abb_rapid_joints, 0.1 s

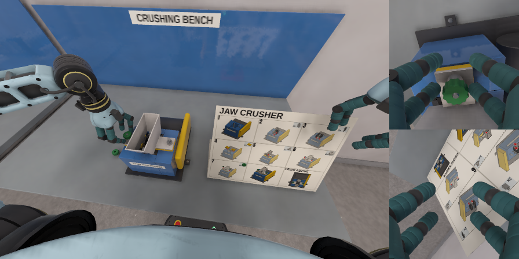R joints 144 81 -109 121 116 -115 15, 331 -332 314, 0 -1 -100, 87 49 0, 36, tips 19 -26 131, 19 26 131, -19 26 131, -19 -26 131. L joints -38 105 46 129 -77 87 38, 367 284 179, 1 0 -100, 98 -20 1, 26, tips 19 23 130, 19 -19 130, -19 -23 130, -19 24 131. Torso joints 638. Camera 126 7 551, 60 5 -79, 9 -100 0
T_ROB_R: MoveAbsJ [143.8,81.1,-108.8,121.3,115.7,-114.9,14.9], vmax, fine, tool0;
T_ROB_R: g_MoveTo 36.5;
T_ROB_R: Set_thumb [18.5,-26.3,130.8];
T_ROB_R: Set_index [18.6,26.4,131.1];
T_ROB_R: Set_middle [-18.6,26.2,131.1];
T_ROB_R: Set_ring [-18.6,-26.4,131.1];
T_ROB_L: MoveAbsJ [-38.1,105.4,45.5,128.8,-76.9,87.1,37.5], vmax, fine, tool0;
T_ROB_L: g_MoveTo 25.7;
T_ROB_L: Set_thumb [18.6,22.9,130.4];
T_ROB_L: Set_index [18.6,-19.0,129.7];
T_ROB_L: Set_middle [-18.6,-22.9,130.3];
T_ROB_L: Set_ring [-18.6,24.2,130.6];
Set_torso [638.2];

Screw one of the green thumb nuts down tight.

T_ROB_R: MoveAbsJ [143.8,81.0,-108.8,121.2,115.7,-114.9,14.8], vmax, fine, tool0;
T_ROB_R: g_MoveTo 36.8;
T_ROB_R: Set_thumb [18.5,-26.2,131.6];
T_ROB_R: Set_index [18.6,26.3,131.1];
T_ROB_R: Set_middle [-18.6,26.4,131.2];
T_ROB_R: Set_ring [-18.6,-25.8,131.2];
T_ROB_L: MoveAbsJ [-35.8,105.0,43.8,130.3,-76.7,87.3,62.9], vmax, fine, tool0;
T_ROB_L: g_MoveTo 39.6;
T_ROB_L: Set_thumb [18.6,27.1,130.9];
T_ROB_L: Set_index [18.6,-28.3,131.3];
T_ROB_L: Set_middle [-18.6,-28.9,131.3];
T_ROB_L: Set_ring [-18.6,29.2,131.6];
